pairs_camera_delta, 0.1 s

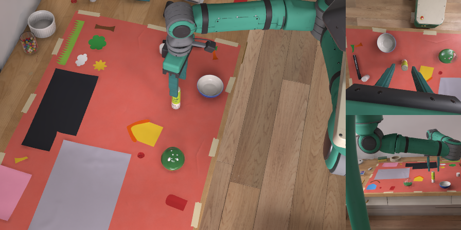R 15 -92 1555, -1 54 84, -36 79 -51, 58. Camera 1368, 1 -54 -84

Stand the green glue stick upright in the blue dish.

position x=+1 y=+18 z=+25 rotation rx=+0.0 ry=-0.1 rz=+0.0
